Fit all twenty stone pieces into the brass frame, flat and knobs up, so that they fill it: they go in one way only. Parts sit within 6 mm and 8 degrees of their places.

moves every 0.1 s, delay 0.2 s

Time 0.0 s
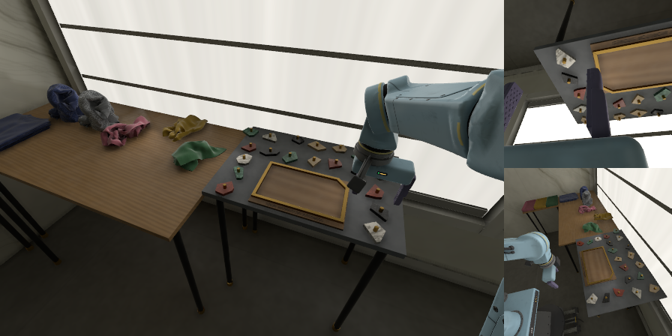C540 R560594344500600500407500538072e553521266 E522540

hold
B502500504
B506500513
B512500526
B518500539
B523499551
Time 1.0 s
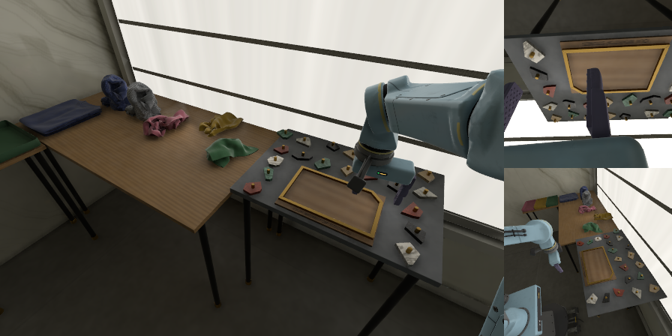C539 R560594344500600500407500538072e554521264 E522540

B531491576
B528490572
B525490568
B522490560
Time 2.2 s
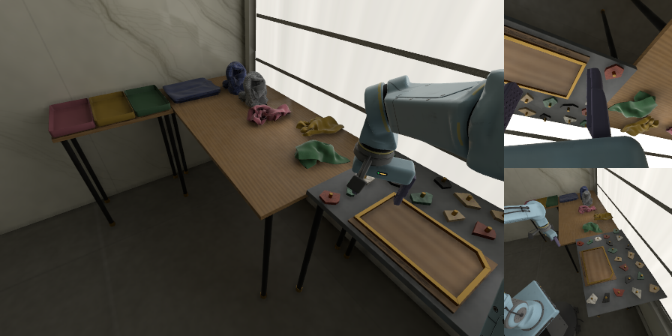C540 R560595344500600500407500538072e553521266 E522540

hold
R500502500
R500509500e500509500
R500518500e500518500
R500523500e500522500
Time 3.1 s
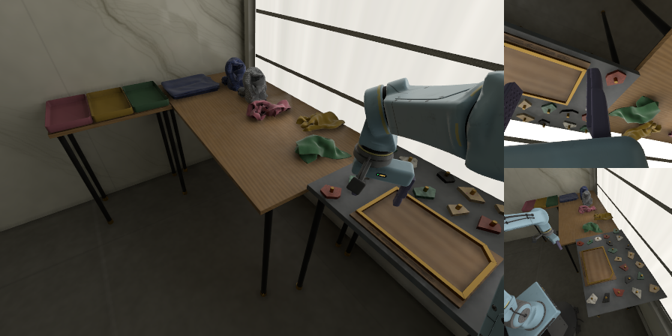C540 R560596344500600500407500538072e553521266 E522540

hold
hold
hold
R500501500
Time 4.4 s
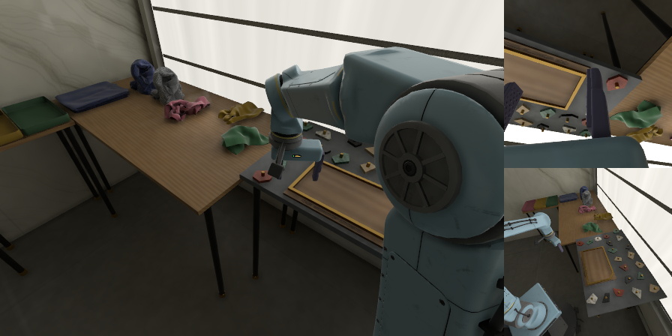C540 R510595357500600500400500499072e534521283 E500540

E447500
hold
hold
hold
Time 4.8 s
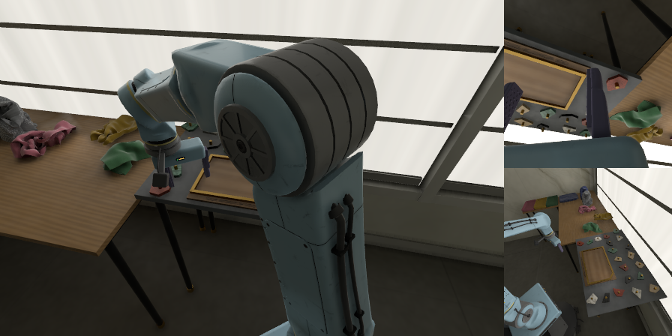C540 R454594349500600500410500457072e508521291 E475540

hold
hold
hold
R504502514500510500460
R509505531500521500460
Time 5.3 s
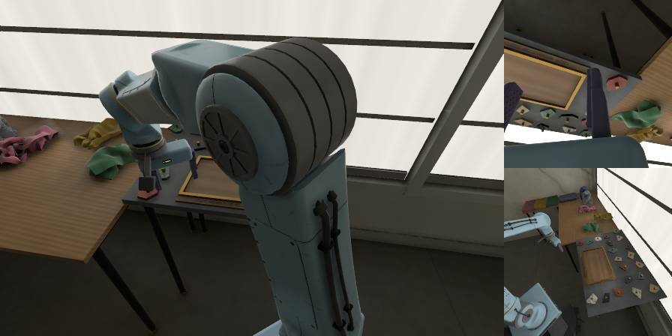C540 R451594347500600500411500455072e506521292 E473540

R515509547499532500460
R519510557499539500461
R521511562498542500500
R521512562497542500500
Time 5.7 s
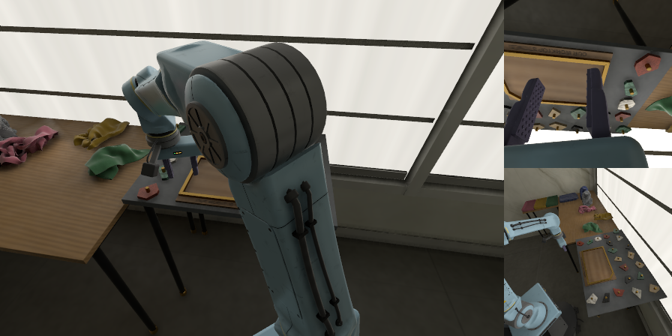C540 R455597363500600499401500490039e502523297 E473540

R522513563497543501500
R522514564497543502500
R523515563498542502500
R524518563498543503500
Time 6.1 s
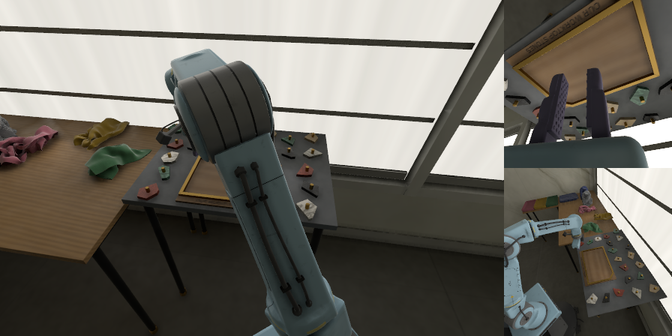C540 R465602390498600495414500552021e493532315 E473540

R524519560499542503500
R526519561499542503500
R525520560500542504500
R525521560500542504500
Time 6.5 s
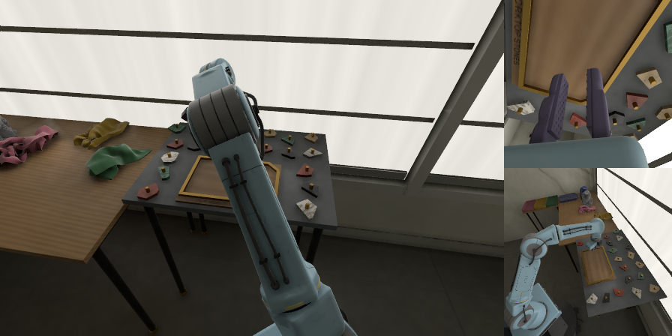C540 R475610417491600496463501593021e490547336 E473540

R520518548501534503500
R516515536501525503500
R508507518501513502500
hold
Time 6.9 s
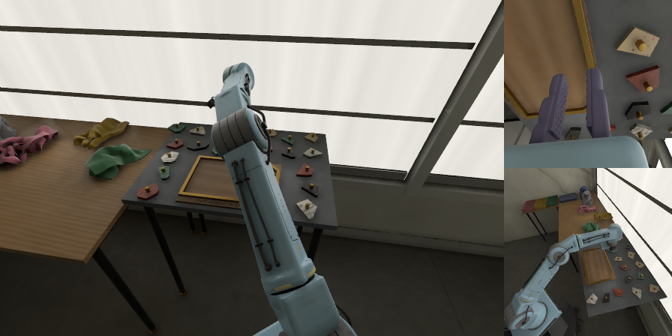C540 R485618439486599502518501598021e495567356 E473540

hold
R499499500501500500500
hold
hold
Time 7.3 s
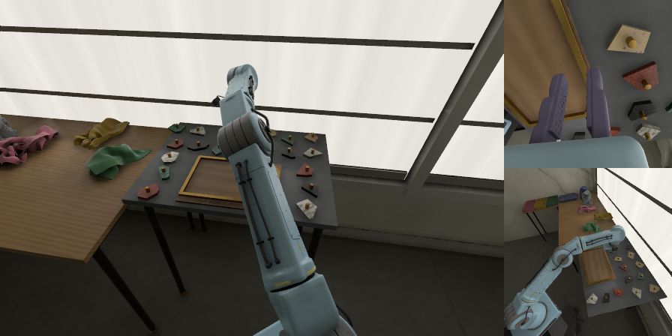C540 R486619443485599504526500597021e498571359 E473540

R505507509501504501500
R510516518501509503500
R516527527501513504500
R517532530502515504500
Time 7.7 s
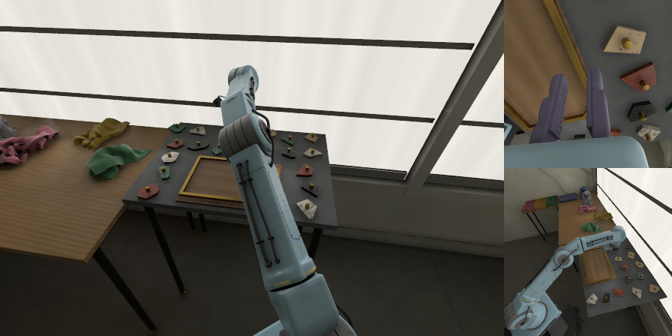C540 R488621445484599506530499595021e498572360 E473540

R515533528502513504500
R511529521502510503500
R506517512502506502500
R501505504
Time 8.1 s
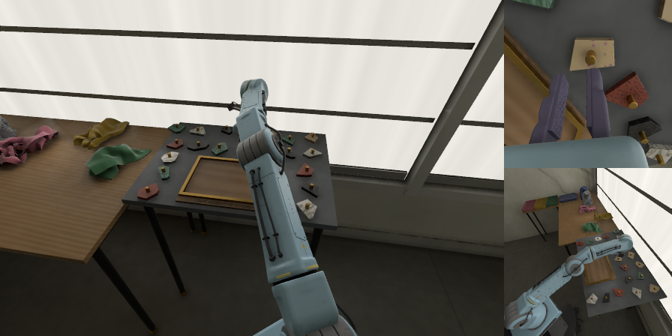C540 R494634457480597511548500588021e507587369 E473540

hold
hold
R499508499
R498516499
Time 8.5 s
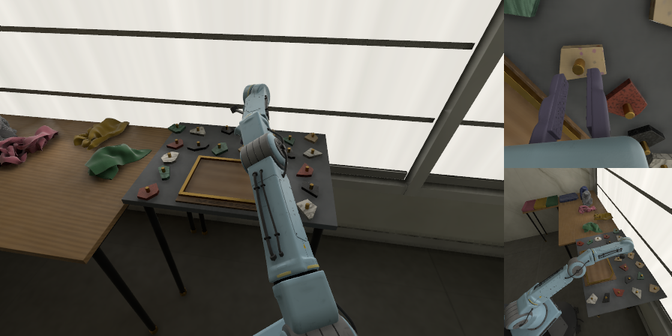C540 R495637459480597513551499586021e509591371 E473540

R497516499499500500500
R498512498
R499507498
R499503499500500501487
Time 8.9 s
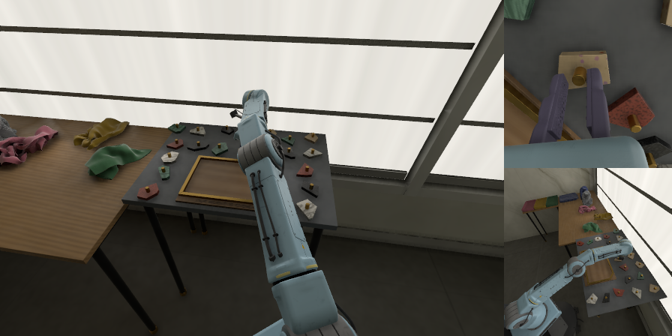C540 R494643458480597512551500586021e507592370 E473540

hold
hold
hold
hold
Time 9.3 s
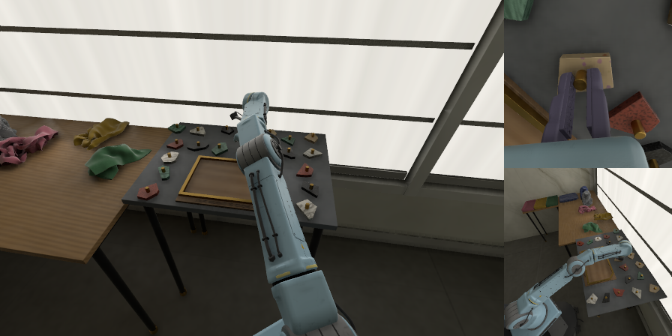C540 R494644458479597512551501586012e506591370 E473540

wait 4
R500498500
R500495500
R500482500
R500471499
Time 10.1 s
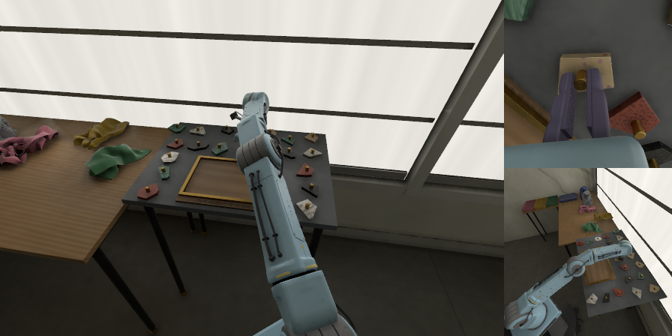C540 R494644458479597512551501586012e506591370 E473540

R502473492500504500500
R504482485500508500500
R504486481500509500500
R506489479500510499500e479466478
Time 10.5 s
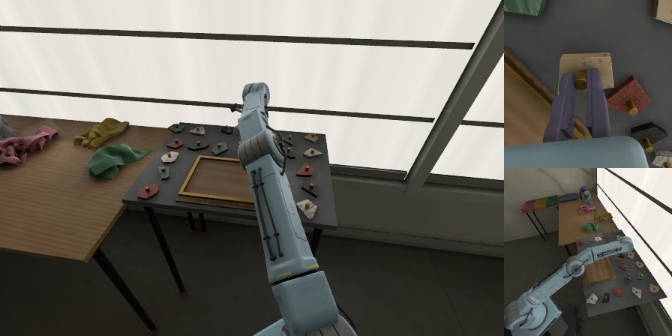C540 R494635457479597513553500585012e506586368 E473540

R507493474500513499500e477466474
R507495469500515500500
R510497468500515500500
R510498464499517500500
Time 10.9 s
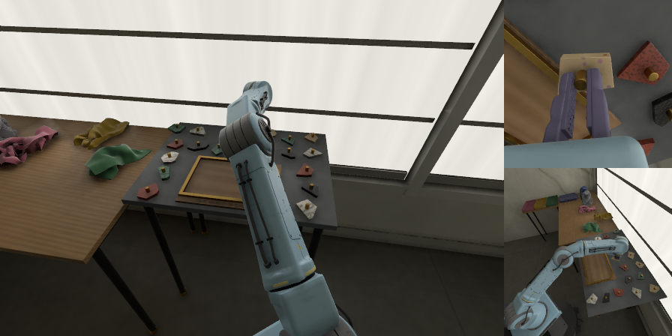C540 R497630447482597516566500575012e498570358 E473540

R510498457499521500500
R512497451500523500500
R515499443500526499500
R516501440499529499500
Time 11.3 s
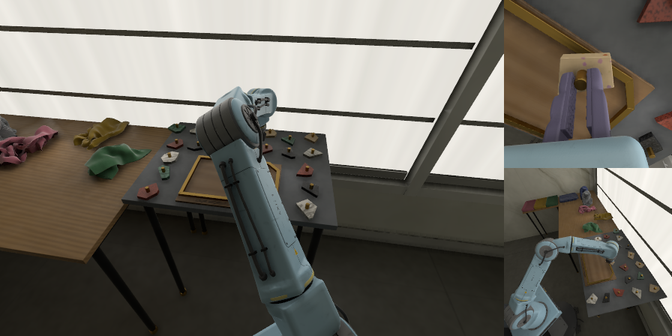C540 R501629431486597521584500554012e490556345 E473540

R516503437499531500500
R515504439499529500500
R513504448499524500500e481491465
R509505461500518500500e484497476
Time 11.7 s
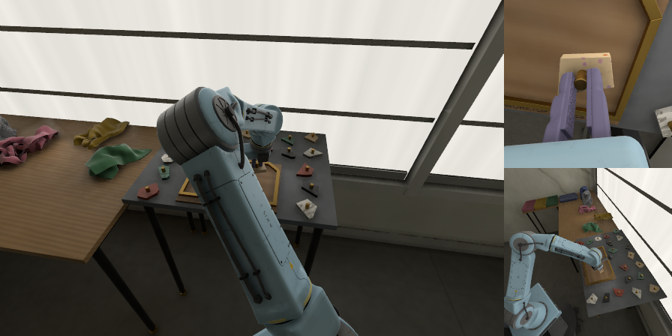C540 R508629406496597524599500515012e481544325 E473540

R505516479500511499500e488504493
R501524492
R500518499499501500500
hold
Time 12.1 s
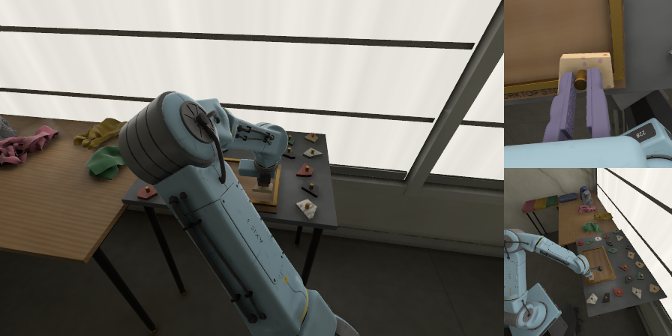C540 R512633388503597525599500487012e475542315 E473540

R500500500500500500500
hold
hold
R500500500
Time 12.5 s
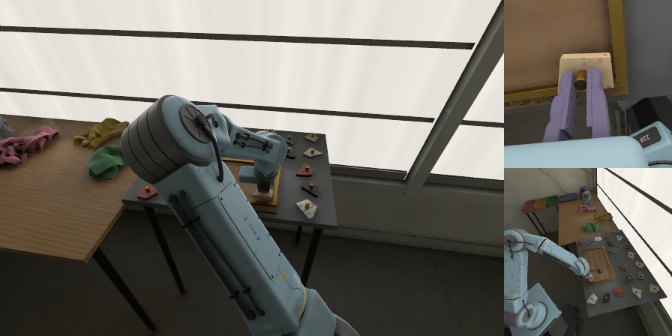C540 R512638388503597524599500486012e474544317 E473540

R500502501
R501504501
R500505500
R500505499
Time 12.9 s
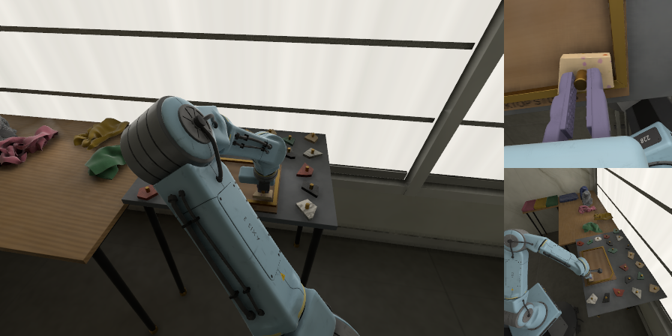C540 R512639388503597524599500486012e474544318 E473540

R500505499
R501504499
R501504499
R501504498
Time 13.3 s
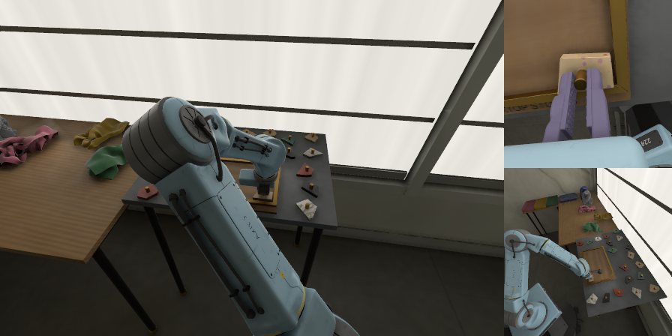C540 R512641388503597524599500486012e474545319 E473540

hold
R501501499
hold
hold
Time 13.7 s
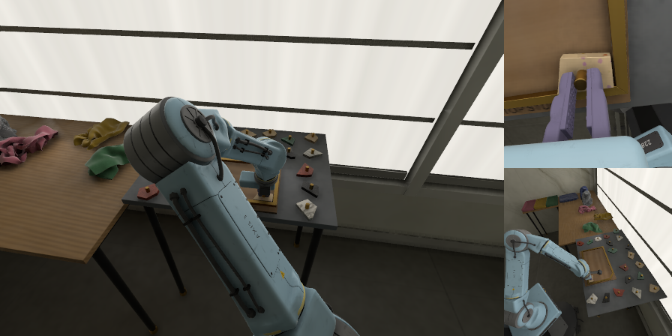C540 R512642387503597524599500486012e474545319 E473540

hold
R501501500
R501501500500500500514
R501501500500500500509
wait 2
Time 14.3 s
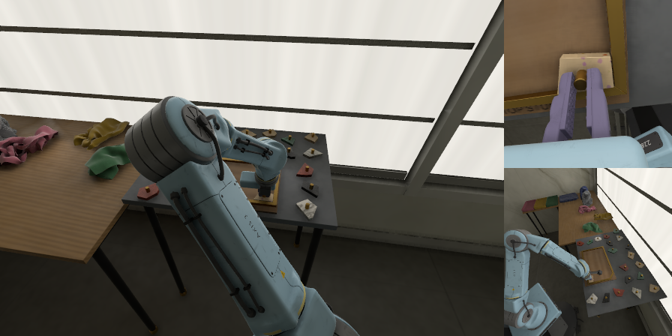C540 R513642387503597524599500486014e474545320 E473540

hold
hold
R500498500
R502486500
R504476502
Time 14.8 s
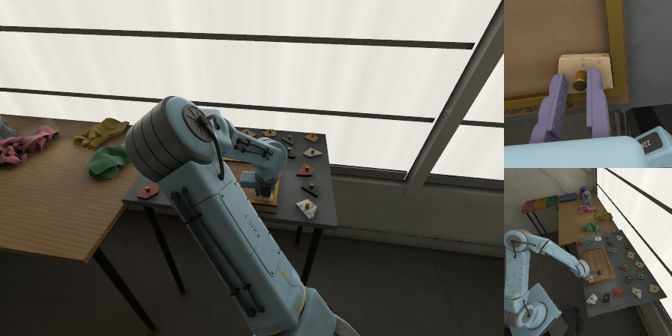C540 R513642387503597524599500486021e474545320 E473540

R504481513499500500500
R503492529498501500500
R504496547497501500500
R506496557496501501500
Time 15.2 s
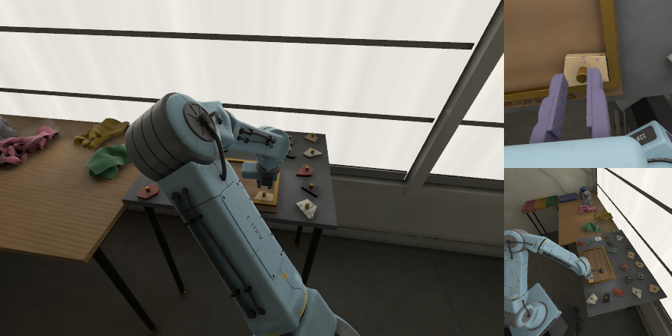C540 R514635391503597523599500486021e476543318 E473540

R506497561496502501500
R505499561496502501500
R504500557497501501500
R504501553497501500500
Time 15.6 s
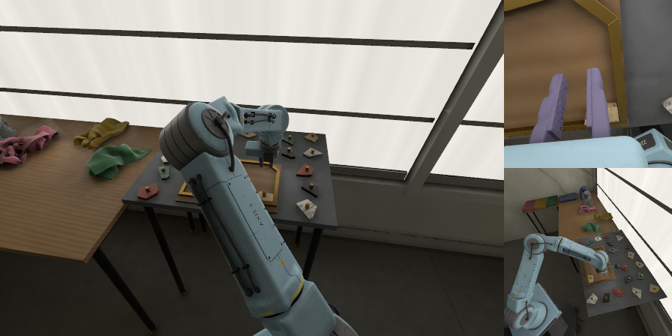C540 R516633416503598517599500483021e478555336 E473540

R503502548498501500500
R503503542498501501500
R503502537498501501500
R503503534499501501500
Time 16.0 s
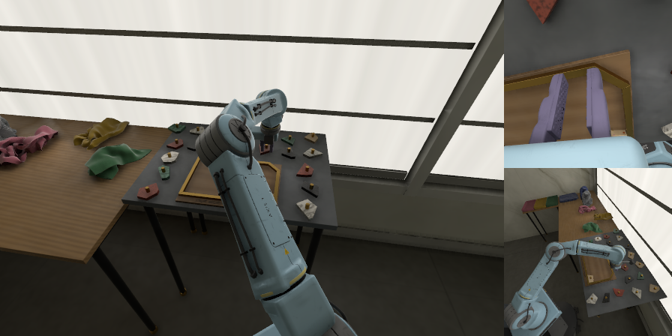C540 R518634438503599512598499481021e488569354 E473540

R502505529499500501500
R501506524499500501500
R501506521
R501505515
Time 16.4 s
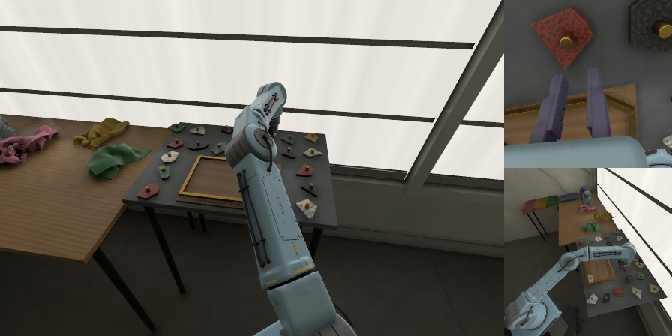C540 R519635452502600509598500480021e501582366 E473540

R501503508500500500500
hold
hold
hold
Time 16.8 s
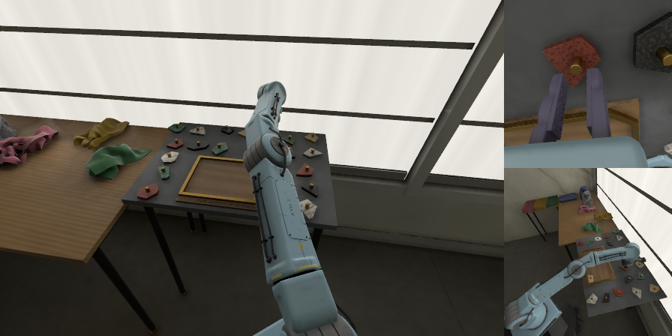C540 R519637457502600509598500480021e511592371 E473540

R498509500
R496517500
R496517501
R497512500
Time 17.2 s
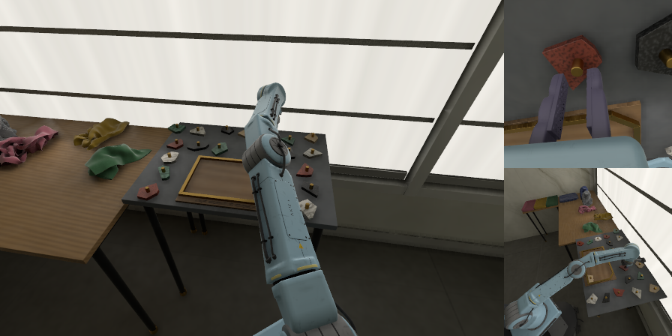C540 R519640457502600509598500480021e510592371 E473540

R498507500500500501500
R498504500500500501487
hold
hold
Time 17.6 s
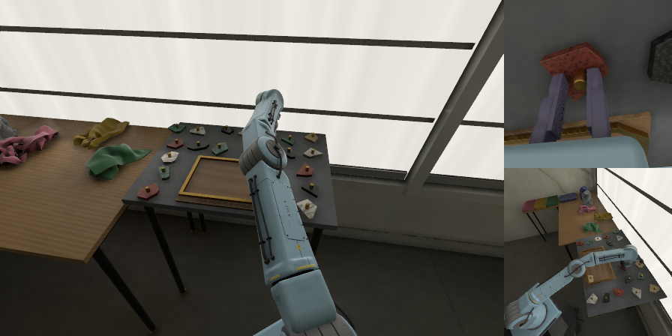C540 R518644457501600509598501480021e508594371 E473540

hold
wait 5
R500499500
R500495500
R500482500
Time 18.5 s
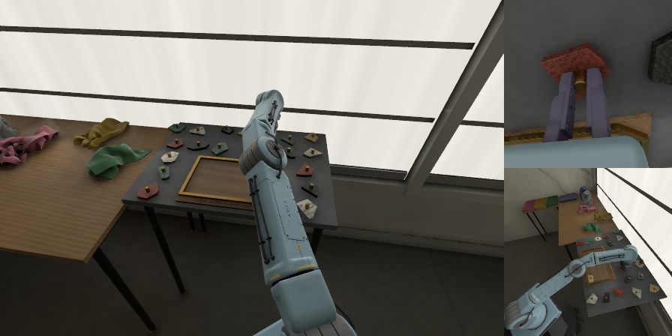C540 R518644457501600509598501480012e508594371 E473540

R500470499500499500500
R500469493500489500500
R498476486500478500500
R497485479500470500500
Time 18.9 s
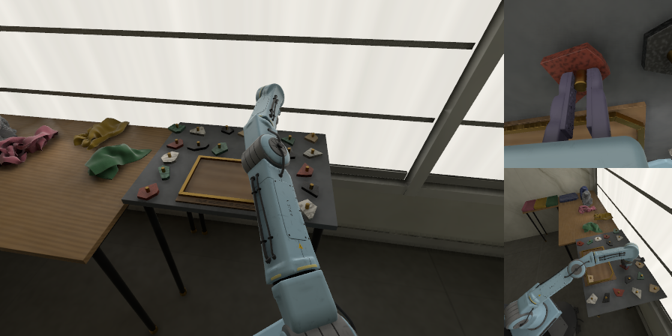C540 R518636457501600509598500483012e510589370 E473540

R498493476499464500500
R497496474499460500500
R496495471500456499500
R495495469500454500500
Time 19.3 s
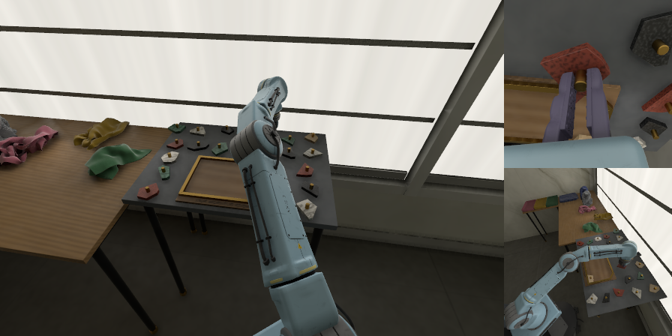C540 R517630449497600509597501524012e503577364 E473540

R495497468499453500500
R496498469499453500500
R495499467500452500500
R496500467500453500500
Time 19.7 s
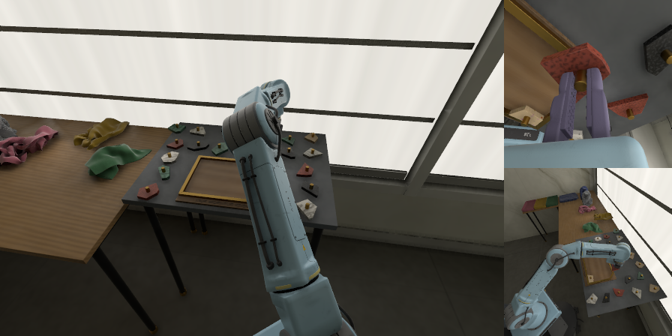C540 R515629434492600505553500585012e502559353 E473540

R496501467499454499500
R496502467499454499500
R496502467500453500500
R496503466500453500500
